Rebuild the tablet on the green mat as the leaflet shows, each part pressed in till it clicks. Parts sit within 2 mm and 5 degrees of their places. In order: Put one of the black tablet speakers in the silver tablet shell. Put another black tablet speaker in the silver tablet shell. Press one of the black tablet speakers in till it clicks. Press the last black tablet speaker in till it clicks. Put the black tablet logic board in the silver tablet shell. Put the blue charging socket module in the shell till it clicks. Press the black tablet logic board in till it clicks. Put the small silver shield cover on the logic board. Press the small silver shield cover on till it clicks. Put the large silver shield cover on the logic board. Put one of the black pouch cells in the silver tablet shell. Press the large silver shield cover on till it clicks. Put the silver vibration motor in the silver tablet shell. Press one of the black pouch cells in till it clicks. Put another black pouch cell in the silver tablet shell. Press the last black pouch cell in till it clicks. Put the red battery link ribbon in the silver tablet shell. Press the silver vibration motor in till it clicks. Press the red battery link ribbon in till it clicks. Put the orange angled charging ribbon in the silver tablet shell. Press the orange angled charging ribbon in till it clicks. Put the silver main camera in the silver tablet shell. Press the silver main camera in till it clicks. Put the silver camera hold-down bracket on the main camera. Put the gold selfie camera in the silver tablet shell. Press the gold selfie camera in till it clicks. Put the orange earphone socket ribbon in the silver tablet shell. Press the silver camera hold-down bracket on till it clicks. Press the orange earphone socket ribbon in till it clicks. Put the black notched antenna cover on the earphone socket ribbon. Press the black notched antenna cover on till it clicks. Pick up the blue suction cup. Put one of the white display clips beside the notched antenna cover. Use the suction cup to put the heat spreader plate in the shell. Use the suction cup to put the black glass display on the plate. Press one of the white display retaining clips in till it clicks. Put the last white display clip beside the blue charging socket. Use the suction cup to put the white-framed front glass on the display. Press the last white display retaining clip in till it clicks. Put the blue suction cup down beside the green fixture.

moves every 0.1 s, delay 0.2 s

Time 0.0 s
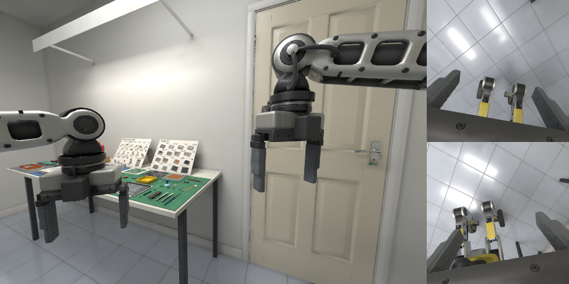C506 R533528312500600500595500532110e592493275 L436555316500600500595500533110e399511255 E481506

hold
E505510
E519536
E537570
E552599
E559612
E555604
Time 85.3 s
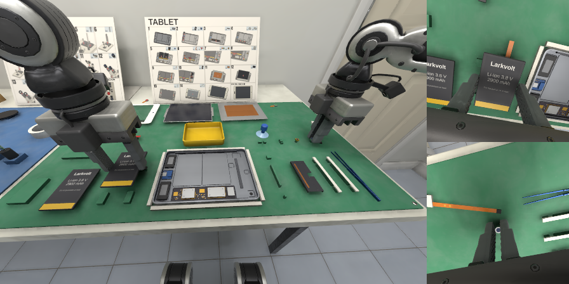C542 R567563322500600501505501400009e615512268 L461558295503600500600497504057e393494268 E500541

L552505510500500501500e552485529
L540507508500500501500
L526508505
L513505503
hold
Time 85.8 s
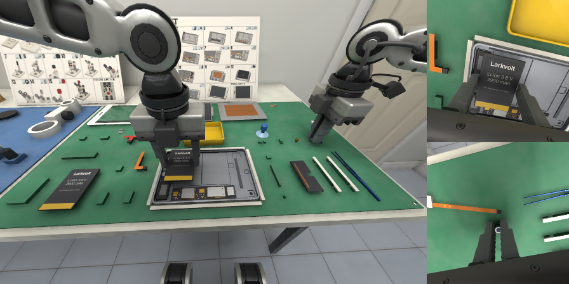C542 R567563322500600501505501400009e615512268 L484561299500600500600500504057e416487282 E500541

hold
L500500500
hold
L500502499500499500500
L500504499500498500500
L500505500
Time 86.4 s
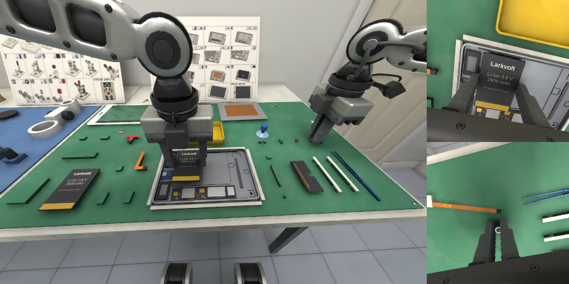C542 R567563322500600501505501400009e615512268 L485562299500600500600500505057e417488283 E500541

L500504500
L500503500
hold
L500500500
hold
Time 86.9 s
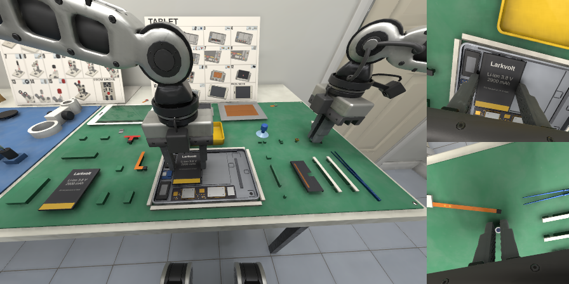C542 R567563322500600501505501400009e615512268 L485564299500600500600500506057e417488284 E500541

L500500500500500500510
L500500500500500500504
hold
hold
hold
L500497500
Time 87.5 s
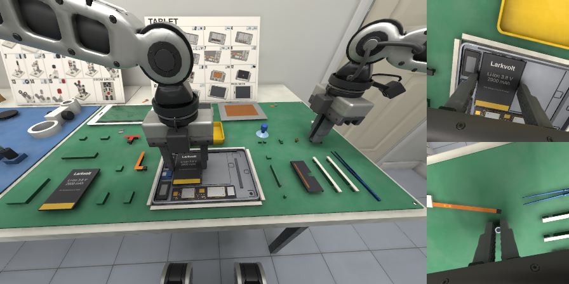C542 R567563322500600501505501400009e615512268 L485564299500600500600500506061e417488284 E500541

L500495499500501500500
hold
L500499500
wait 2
L500500500500500500475
hold
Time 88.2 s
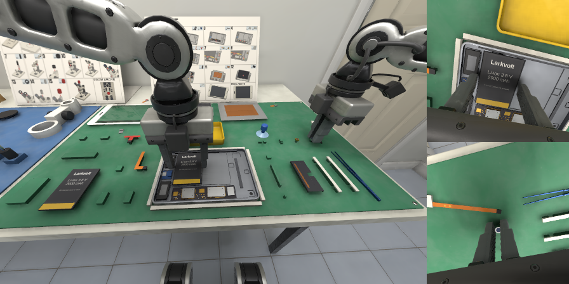C542 R567563322500600501505501400009e615512268 L485562299500600500600500505061e417488283 E500541

hold
hold
hold
L501503500
L501507500
L500511500
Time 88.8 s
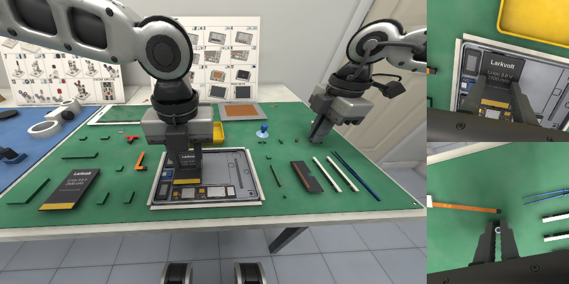C542 R567563322500600501505501400009e615512268 L485562299500600500600500505036e417488283 E500541

L500512500
L500513500
L499511499
L499507499
L499503499
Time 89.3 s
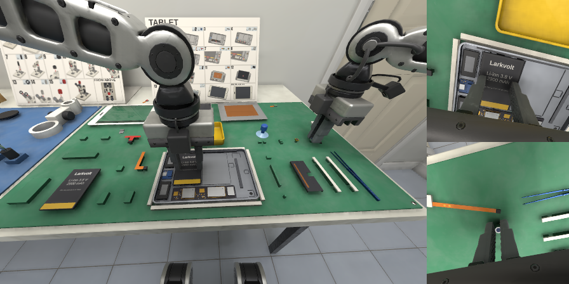C542 R567563322500600501505501400009e615512268 L485564299500600501600500505036e417489284 E500541

hold
L500502500
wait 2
L500495500e501495497
L499488500
L492486498
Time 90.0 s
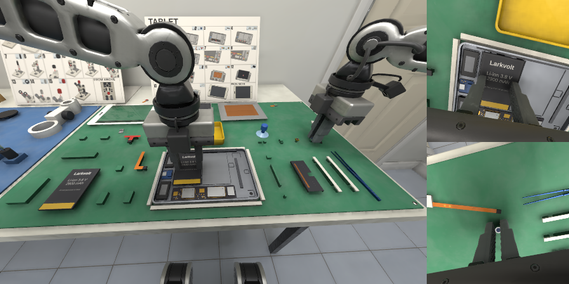C542 R567563322500600501505501400009e615512268 L485563299500600500600500505036e417488284 E500541

L481490495500500500527
L467495492
L456498490
L448499487e452512468
L445498486e450517462
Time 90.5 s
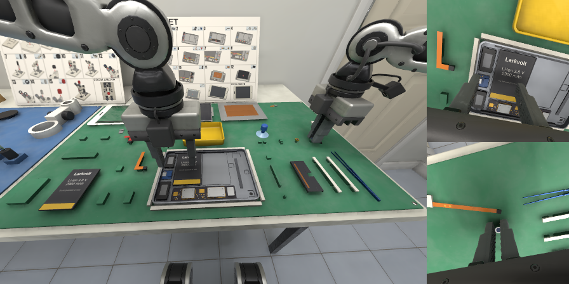C542 R567563322500600501505501400009e615512268 L475559296500600500600500505063e404489276 E500541

L443498486e450525459
L442500486e453532457
L444501486
L449502487
L460503490
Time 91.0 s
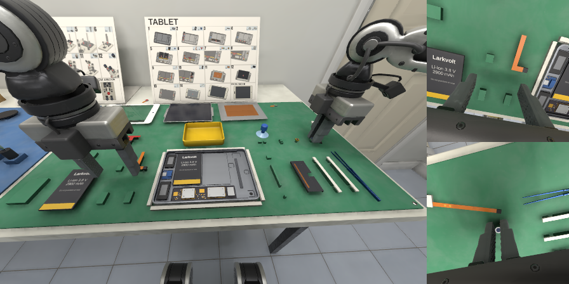C542 R567563322500600501505501400009e615512268 L446558289501600500600499505063e379504254 E500541

L472502493
L485501497
hold
hold
hold
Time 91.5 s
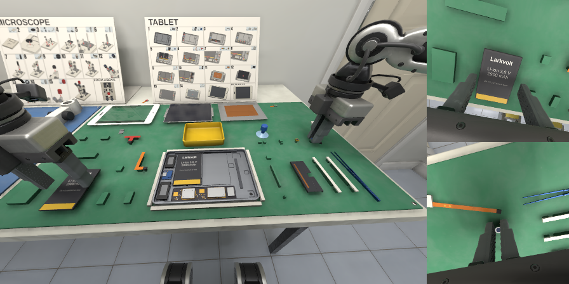C542 R568563322500600501505501400009e615512268 L430559285501600500600499505063e372516244 E500541

L500505501
L500510502
L500510502
L500507501
L500504500
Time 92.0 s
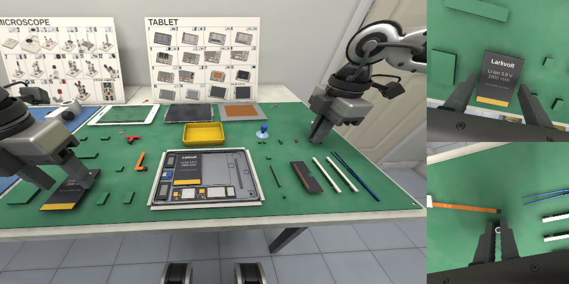C542 R567563322500600501505501400009e615512268 L430562286500600500600500505063e372517244 E500541

hold
hold
hold
L500500500500500500491
hold
hold
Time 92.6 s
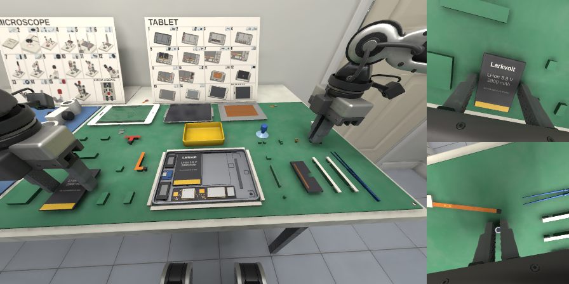C542 R567563322500600501505501400009e615512268 L430563286500600500600500505063e372517244 E500541

hold
L500500500500500500496
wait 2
L500492500
L501486501
L510488502
L521493504e511475516
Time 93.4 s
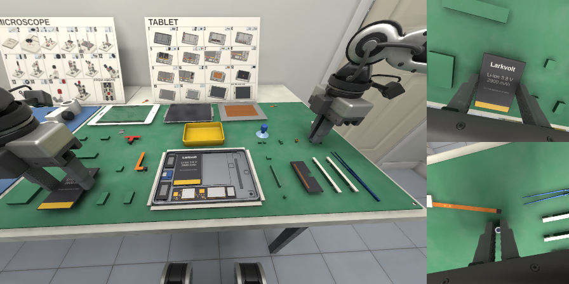C542 R567563322500600501505501400009e615512268 L430560286500600500600500505057e372516244 E500541

L535496507e520464527
L546496510e529459536
L554498511500500500500e538460542
L558499512e545464543
L560500512e550470541
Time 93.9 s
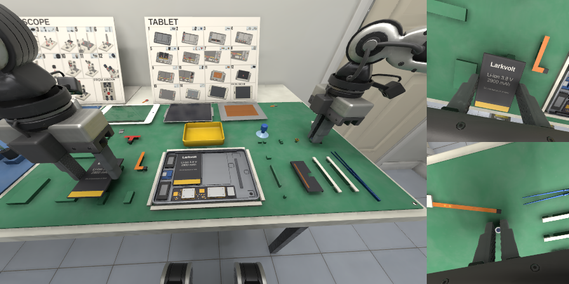C542 R567563322500600501505501400009e615512268 L450558290499600500600501505057e385498260 E500541

L561501512e553476538
L561502512e555483535
L560502512e556489530
L558503511e555494525
L554504511e551498521
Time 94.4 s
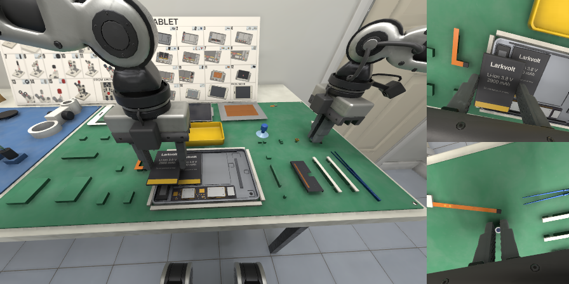C542 R567563322500600501505501400009e615512268 L481558296499600500600501505057e414486280 E500541

L542506508e539501515
L527508506
L513506503
hold
hold
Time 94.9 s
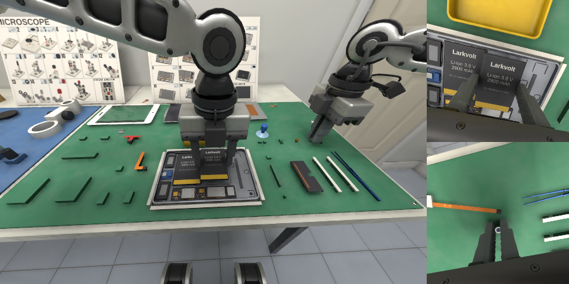C542 R567563322500600501505501400009e615512268 L500561300499600500600501505057e432486287 E500541

hold
hold
L500502500
L500504500500500499500
L500505500
L499504500
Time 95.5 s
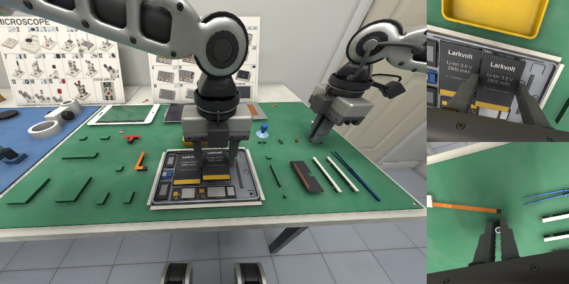C542 R567563322500600501505501400009e615512268 L500562300500600500600500505057e432486287 E500541

L500503500
hold
hold
hold
L500500500500500500510
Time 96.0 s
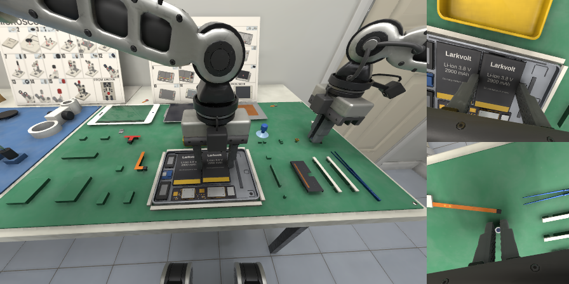C542 R567563322500600501505501400009e615512268 L500564300500600500600500505057e432487288 E500541

L500500500500500500504
hold
hold
L500498500
L500496499
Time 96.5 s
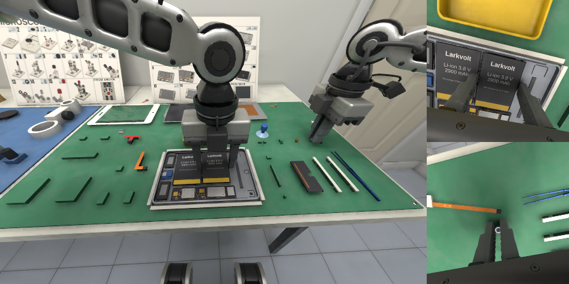C542 R567563322500600501505501400009e615512268 L500564300500600500600500505061e432487288 E500541

L500495499
L500497500
hold
hold
hold
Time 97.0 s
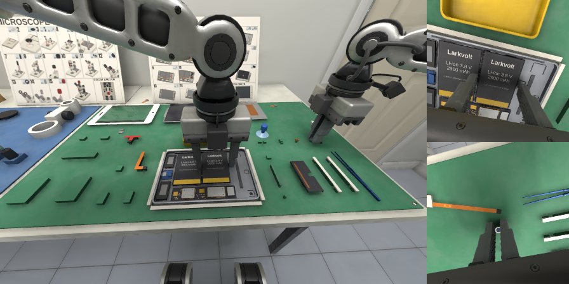C542 R567563322500600501505501400009e615512268 L500562300500600500600500505061e432486287 E500541

L500500500500501500475
hold
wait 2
L500503500
L500507499
L500510499
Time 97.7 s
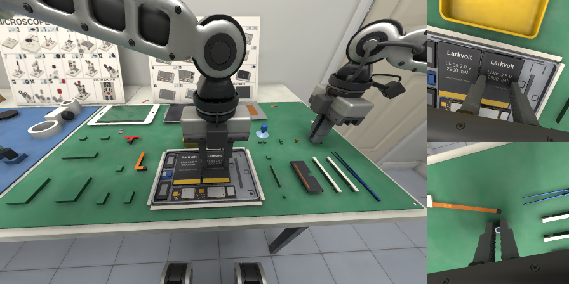C542 R567563322500600501505501400009e615512268 L500562300500600500600500504036e432487288 E500541

L500511499
L500513499500500501500
hold
L500510500
L500505500
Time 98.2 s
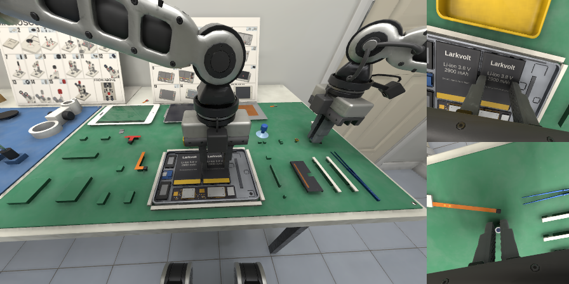C542 R567563322500600501505501400009e615512268 L500564300500600501600500504036e432487288 E500541

L500503500
hold
hold
hold
hold
R500493500 L500495500
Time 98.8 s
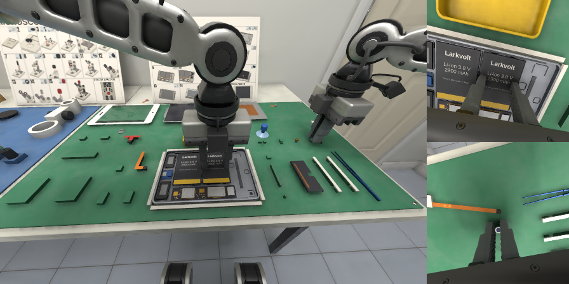C542 R568563322500600501505501400009e615512268 L500564300500600500600500504036e432487288 E500541

R498487499 L499489500e498493495
R491488497 L492486503
R483494494 L484490506501501500479
R472497490 L472493510500501500500
R463497486 L463494514
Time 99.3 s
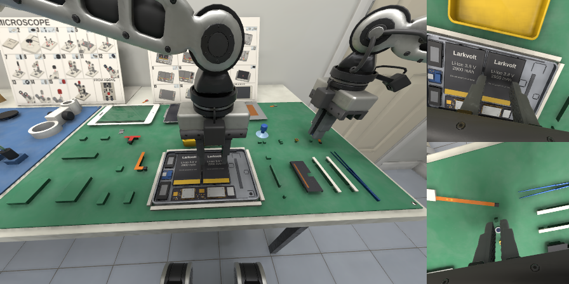C542 R565559321500600501505501400009e614510268 L498560300500600501600500504036e431486287 E500541

R455498483e483486514 L456495517e461506489
R452499482 L453495517e461507486
R452500482 L451496517e462509485
R452501482 L451498518500501500500e464512485
R452502482 L451501518e467514485
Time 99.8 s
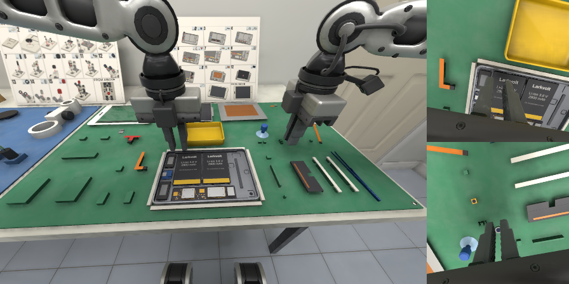C542 R543558313501600501505501400009e607504275 L477556308500600501600500503015e413488282 E500541

R452503482 L452503518e470515485
R453504483 L453505517e474515486
R456504484 L456506516
R467505488 L466505512
R479507492 L478504508
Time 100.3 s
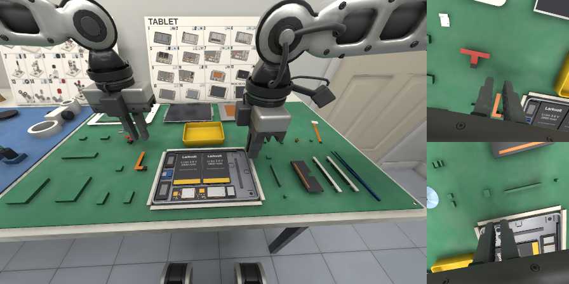C542 R516559303501600501505501400009e586497287 L449558318501600500600499502015e393497272 E500541

R490505496 L489502504
R497502499500500501500
hold
hold
R500504500499500500500 L501505501500499500500
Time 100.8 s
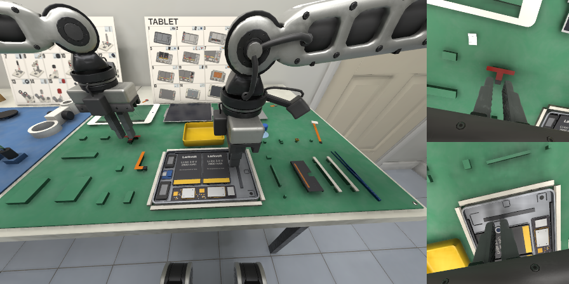C542 R510561301500600501505501400009e581497289 L443559320500600500600500502015e390500271 E500541

R500507501 L501510502500497500500
R500507501 L500511502
R500504501500500499500 L500507500
R500502500
R500501500 L500501500
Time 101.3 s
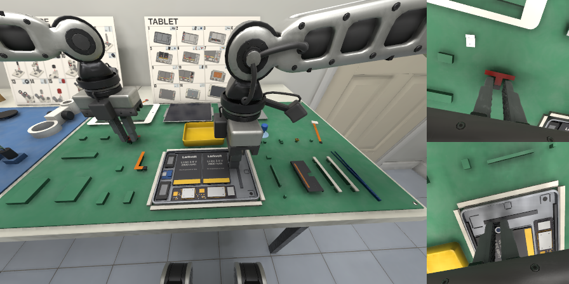C542 R510564301500600500505500400009e581498290 L443563321500600500600500505015e390501272 E500541

hold
hold
R500500500500500500510 L500500500500500500494
R500500500500500500504
hold
L500500500500500500497
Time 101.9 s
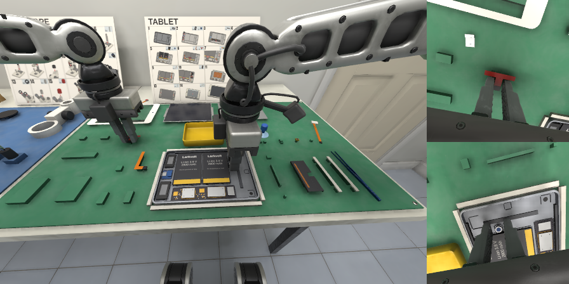C542 R510564301501600500505500400013e581498290 L443563321500600500600500505010e390501272 E500541

hold
hold
R500498500
R501494500
R501494500
R500497500
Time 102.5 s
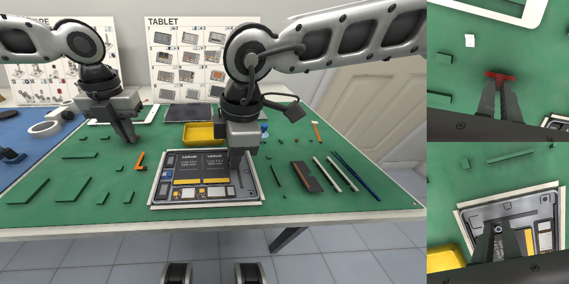C542 R510563301501600500505500400013e581497290 L443563321500600500600500505009e390501272 E500541

hold
hold
hold
R500500500500501500487
hold
hold
